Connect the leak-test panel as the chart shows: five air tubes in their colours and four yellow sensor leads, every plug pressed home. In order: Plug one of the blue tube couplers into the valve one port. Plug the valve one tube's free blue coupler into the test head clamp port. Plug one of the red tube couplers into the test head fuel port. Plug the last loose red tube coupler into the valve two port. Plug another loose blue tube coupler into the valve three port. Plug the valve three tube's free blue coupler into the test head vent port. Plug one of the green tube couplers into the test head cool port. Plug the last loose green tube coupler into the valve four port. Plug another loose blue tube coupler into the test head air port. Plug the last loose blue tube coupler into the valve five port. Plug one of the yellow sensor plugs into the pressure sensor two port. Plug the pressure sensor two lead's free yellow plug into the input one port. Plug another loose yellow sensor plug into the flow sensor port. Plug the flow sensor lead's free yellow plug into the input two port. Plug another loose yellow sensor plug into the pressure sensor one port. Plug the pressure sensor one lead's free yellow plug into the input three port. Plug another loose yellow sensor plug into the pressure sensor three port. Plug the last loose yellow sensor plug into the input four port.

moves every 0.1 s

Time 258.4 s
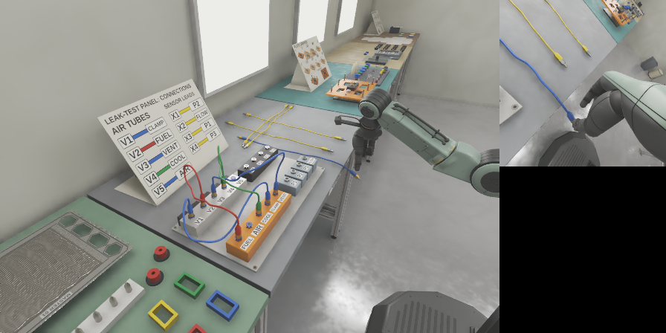C533 R595635459499598479536520591018t519531649i520582650m508553590r487549579e654601392

hold
hold
hold
hold
R500505500495497501500
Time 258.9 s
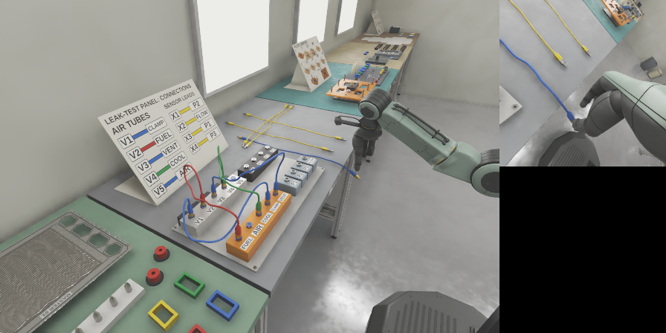C533 R596635458499598479536520591018t519531649i520582650m508553590r487549579e654601392

R500510500490494502500
R499512500489494502500
R498513499490494501500
R497513497494496501500
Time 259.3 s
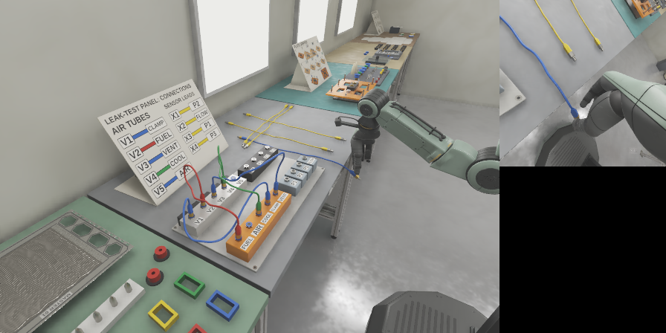C533 R595640458499593464527535590018t519531649i520582650m508553590r487549579e653601395

R497513496498499500500
R499508497
R500502499
R500500500
